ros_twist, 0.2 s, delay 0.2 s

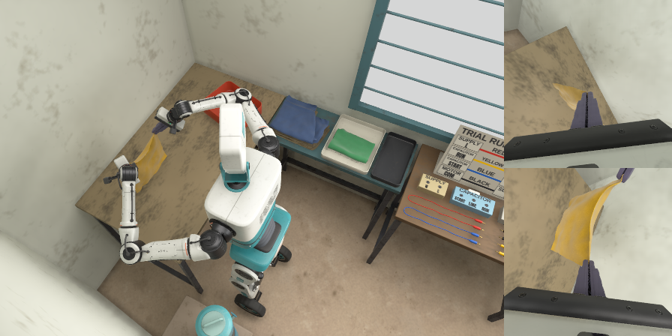R 610 -150 1148, 66 20 -73, 70 21 69, 2. L 616 84 1150, 61 -32 -73, 64 -34 69, 2. Base. Camera -357 589 2596, 27 -45 -85, -89 -46 -4

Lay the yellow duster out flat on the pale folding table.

right_twist: {linear: {x: -0.014, y: 0.016, z: -0.101}, angular: {x: -0.05, y: 0.10, z: 0.00}}
right_gripper: {position: 0.002}
left_twist: {linear: {x: -0.013, y: 0.027, z: -0.105}, angular: {x: 0.09, y: 0.11, z: 0.02}}
left_gripper: {position: 0.001}
cmd_vel: {linear: {x: 0.000, y: 0.000}, angular: {z: 0.00}}
